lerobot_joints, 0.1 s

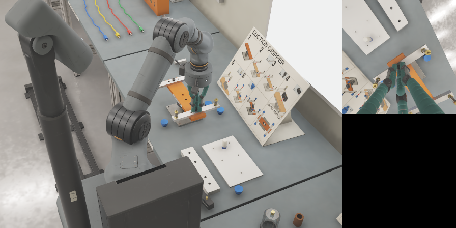R joints 21 35 46 88 -14 54 -78, 442 -408 118, 0 0 -100, -13 99 0, 11. Torso joints 850. Base. Camera -695 229 1273, 67 -31 -67, -42 -91 0
{"j1.pos": 21.1, "j2.pos": 35.1, "j3.pos": 46.4, "j4.pos": 87.7, "j5.pos": -14.2, "j6.pos": 53.6, "j7.pos": -77.7, "grip.pos": 9, "t1.pos": 850.2, "forward.pos": 0.0, "left.pos": 0.0, "turn_left.pos": 0.0}

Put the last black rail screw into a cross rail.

{"j1.pos": 17.7, "j2.pos": 39.6, "j3.pos": 47.2, "j4.pos": 86.2, "j5.pos": -14.0, "j6.pos": 53.9, "j7.pos": -51.5, "grip.pos": 0, "t1.pos": 850.1, "forward.pos": 0.0, "left.pos": 0.0, "turn_left.pos": 0.0}
